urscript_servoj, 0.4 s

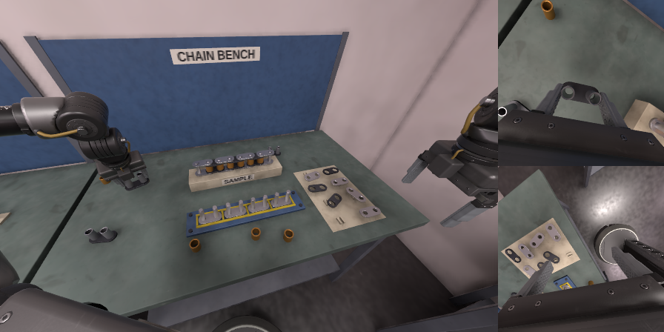R joints 143 42 -129 117 -73 33 -123, 448 -331 232, 0 0 -100, -98 -18 0, 110. L joints 130 64 -130 122 -82 -10 10, 457 504 112, 26 28 -92, 73 -68 0, 66. Torso joints 681. Base. Camera 133 17 535, 74 15 -66, 20 -98 0
servoj([2.5017, 0.7314, -2.2530, 2.0439, -1.2806, 0.5812, -2.1545]) # right
rq_move(0) # right
servoj([2.2646, 1.1207, -2.2729, 2.1352, -1.4387, -0.1814, 0.1828]) # left
rq_move(103) # left
set_torso([0.681])
set_base([0.000, 0.000, 0.0000])

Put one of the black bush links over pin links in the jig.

servoj([2.5036, 0.7326, -2.2533, 2.0431, -1.2819, 0.5825, -2.1565]) # right
servoj([2.3270, 0.9074, -2.3206, 2.3045, -1.3568, -0.0994, 0.4340]) # left
rq_move(126) # left
set_torso([0.679])
set_base([0.000, 0.000, -0.0003])
